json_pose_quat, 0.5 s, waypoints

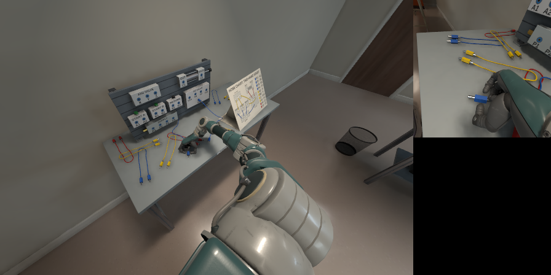R 499 -363 756, -26 36 -90, 82 58 0, 14, tips 17 26 106, 17 68 107, 6 43 74, -10 40 66, -22 39 59. Base. Head -50 48. Camera 103 -66 1448, 43 -51 -74, -77 -64 0
{"arm": {"position": [0.499, -0.363, 0.756], "rotation": [0.204, -0.447, -0.864, -0.105], "gripper": 0.014, "thumb": [0.017, 0.026, 0.106], "index": [0.017, 0.068, 0.107], "middle": [0.006, 0.043, 0.074], "ring": [-0.010, 0.040, 0.066], "little": [-0.022, 0.039, 0.059]}, "base": [0.000, 0.000, 0.000], "head": [-0.874, 0.836]}

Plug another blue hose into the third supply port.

{"arm": {"position": [0.498, -0.362, 0.754], "rotation": [0.204, -0.447, -0.864, -0.104], "gripper": 0.006, "thumb": [0.017, 0.031, 0.106], "index": [0.018, 0.060, 0.108], "middle": [0.006, 0.044, 0.074], "little": [-0.021, 0.040, 0.060]}, "head": [-0.872, 0.837]}
